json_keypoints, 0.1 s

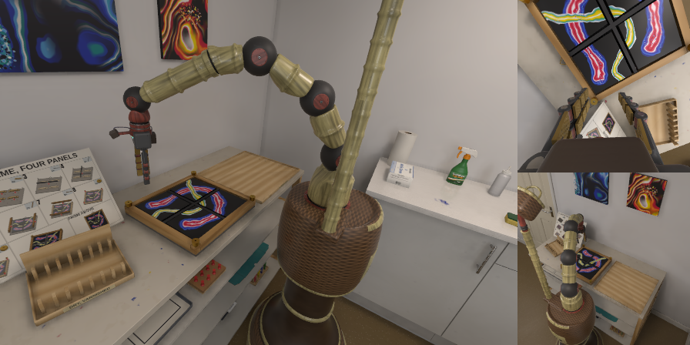R 640 371 1052, 2 0 -100, -88 48 -2, 63. Base. Camera -106 883 1515, 41 -79 -45, -86 -51 10
{"arm": {"points": [637.6, 370.8, 1172.4, 676.4, 351.4, 1053.1, 604.0, 391.2, 1051.7]}, "base": [0.0, 0.0, 0.000]}

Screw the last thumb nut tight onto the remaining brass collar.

{"arm": {"points": [611.4, 355.9, 1195.7, 664.4, 327.5, 1076.2, 560.9, 384.4, 1075.1]}, "base": [0.0, -0.1, 0.000]}
